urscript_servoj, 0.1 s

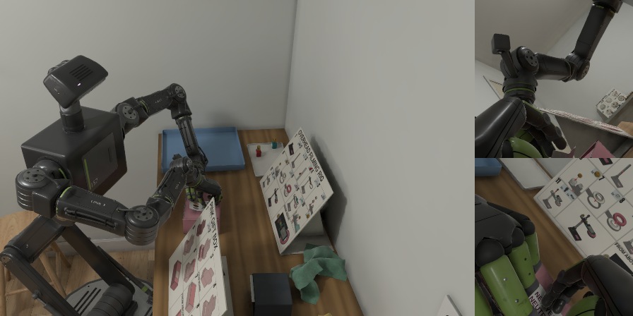R joints 78 -4 -91 94 49 -69 57, 383 200 84, -2 -2 -100, 69 72 -3, 11, tips 15 34 124, 24 59 125, 6 59 125, -10 40 66, -22 39 59. L joints 45 83 -96 113 29 56 11, 322 197 97, 44 -76 -47, -5 50 -86, 9, tips 15 -33 124, 23 -58 125, 6 -58 124, -10 -43 56, -22 -42 51. Torso joints 372. Base. Camera 904 -964 1142, -28 78 -56, 94 35 3
servoj([1.3656, -0.0707, -1.5942, 1.6419, 0.8592, -1.2085, 1.0028]) # right
rq_move(227) # right
set_thumb([0.015, 0.034, 0.124]) # right
set_index([0.024, 0.059, 0.125]) # right
set_middle([0.006, 0.059, 0.125]) # right
set_ring([-0.010, 0.040, 0.066]) # right
set_little([-0.022, 0.039, 0.059]) # right
servoj([0.7870, 1.4516, -1.6790, 1.9771, 0.5084, 0.9709, 0.1850]) # left
rq_move(230) # left
set_thumb([0.015, -0.033, 0.124]) # left
set_index([0.023, -0.058, 0.125]) # left
set_middle([0.006, -0.058, 0.124]) # left
set_ring([-0.010, -0.043, 0.056]) # left
set_little([-0.022, -0.042, 0.051]) # left
set_torso([0.372])
set_base([0.000, 0.000, 0.0000])

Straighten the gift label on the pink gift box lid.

servoj([1.3568, -0.0730, -1.6046, 1.6347, 0.8544, -1.2051, 1.0020]) # right
rq_move(224) # right
set_thumb([0.015, 0.033, 0.124]) # right
set_index([0.024, 0.060, 0.125]) # right
set_middle([0.006, 0.061, 0.126]) # right
set_little([-0.021, 0.039, 0.059]) # right
servoj([0.7858, 1.4545, -1.6792, 1.9807, 0.5082, 0.9721, 0.1847]) # left
rq_move(235) # left
set_thumb([0.016, -0.035, 0.123]) # left
set_ring([-0.010, -0.043, 0.055]) # left
set_little([-0.021, -0.041, 0.051]) # left
set_base([0.000, 0.000, -0.0001])
